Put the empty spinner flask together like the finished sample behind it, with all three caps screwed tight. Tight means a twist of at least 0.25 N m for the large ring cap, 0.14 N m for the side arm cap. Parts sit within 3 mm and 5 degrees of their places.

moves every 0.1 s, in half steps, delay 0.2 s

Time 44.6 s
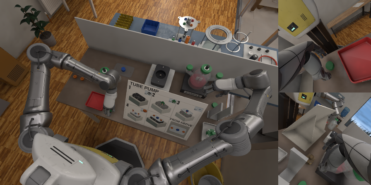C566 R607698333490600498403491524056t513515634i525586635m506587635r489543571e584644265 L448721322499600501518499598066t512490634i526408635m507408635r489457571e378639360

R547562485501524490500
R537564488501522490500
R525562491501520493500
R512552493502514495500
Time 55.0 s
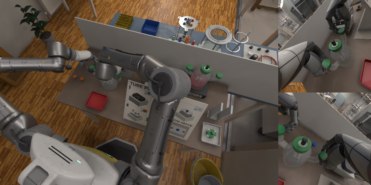C566 R463689363501600500534500594027t515529634i526571636m506571635r489547560e520597299 L422689379499600499417499445027t515472634i525428636m506430635r489453560e323619325

Rt501525492m500489496 Lt502477493
Rt500524493i498486496 L500500496t502477493
Rt500523493 Lt502477493
Rt500523493i498487496 L501498497t502477493
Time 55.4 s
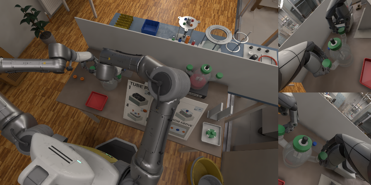C566 R463690363501600500534500594027t515528634i526571636m506571635r489547560e520597299 L422690378499600499417499445027t515472634i525428636m506430635r489453560e323619326

Rt500522493m501490496 Lt502477493
R502502499t500522493 L503500496t501477493m500509497
R502504499t500522493 L503502496502500499500t501477493
R501506497503500501500t500524493 L503506498t501477493
R499506498t501525492i498487496 L503506498t501477493
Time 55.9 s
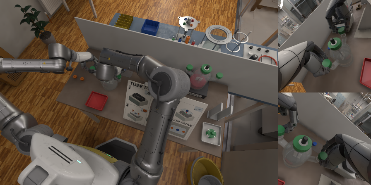C566 R464690363501600500534500594027t515528634i526571636m507571635r489547560e520597299 L422690378499600499417499445027t515472634i525428636m506430635r489453560e322620326

R501506497t501525492 L503506498t501477493i499513496
R501508497t501525492 L502506499t501477493
R501508497t501525492 L501506497t501477493
R501506497t501525492 L503506496t501478493
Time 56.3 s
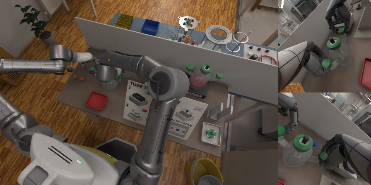C566 R463692363501600501534499594027t515528634i527571635m507571635r489547560e520598300 L422692379500600500417500445027t515472634i526428636m506430635r489453560e323620326

R500502496t501525492i497487496 L503504496t501477493
Rt501525492 Lt501475492
Rt501525492m499489496 Lt502473491i498513496m500509496
Rt501526492 Lt502473491
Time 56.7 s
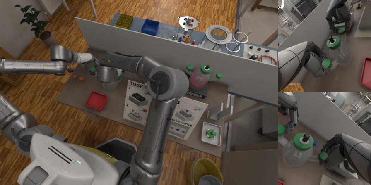C566 R463693363501600501534498594027t515528634i526571635m507571635r489547560e519598300 L422692379500600500417500445027t515473634i526429635m506431635r489453560e323621326

R501498497t501526492 L501498497500500500500t502472491
Rt501526492i498486496 Lt502473492
Rt501526492 Lt502473491i498514496
Rt501526492 Lt502473491
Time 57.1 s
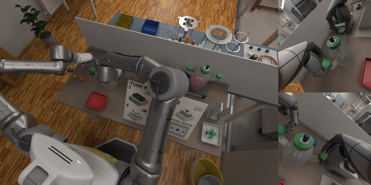C566 R463693363501600501534498594027t515528634i526571635m507571635r489547560e519598300 L422692379500600500417500445027t515472634i526429635m506430635r489453560e322621326

Rt501526492 Lt502473491
Rt501526492 Lt502473491
R501500497500508500500t501525492i497487496 Lt501474492
R501500497500536500500t501524493 Lt501474492m500509497
R501502497498564501500t501524493m500490497 Lt501475492i498513496
R499502498498586501500t501524493 Lt501475492
R499504498499598498500t501524492 Lt501476493
